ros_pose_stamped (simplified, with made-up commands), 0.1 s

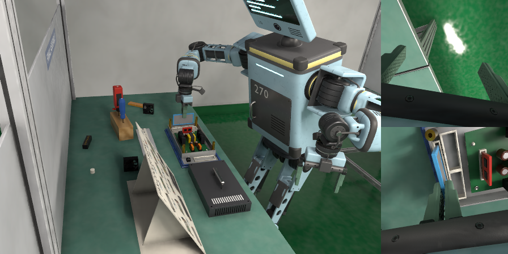R 331 -329 94, 0 0 -100, 21 98 0, 4. L 262 451 184, 1 1 -100, -74 68 0, 110. Base. Camera 1048 971 806, -45 -76 -46, -88 48 6
right_pose: {position: {x: 0.3310, y: -0.3291, z: 0.0941}, orientation: {x: 0.105, y: 0.995, z: 0.001, w: 0.001}}
right_gripper: {position: 0.0039}
left_pose: {position: {x: 0.2619, y: 0.4511, z: 0.1842}, orientation: {x: -0.402, y: 0.916, z: 0.002, w: 0.006}}
left_gripper: {position: 0.1100}
base: {forward: 0.0000, left: 0.0000, turn_left: 0.000}

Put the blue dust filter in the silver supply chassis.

right_pose: {position: {x: 0.3290, y: -0.3301, z: 0.0831}, orientation: {x: 0.105, y: 0.995, z: -0.002, w: 0.002}}
right_gripper: {position: 0.0002}
left_pose: {position: {x: 0.2619, y: 0.4507, z: 0.1842}, orientation: {x: -0.402, y: 0.916, z: 0.002, w: 0.005}}
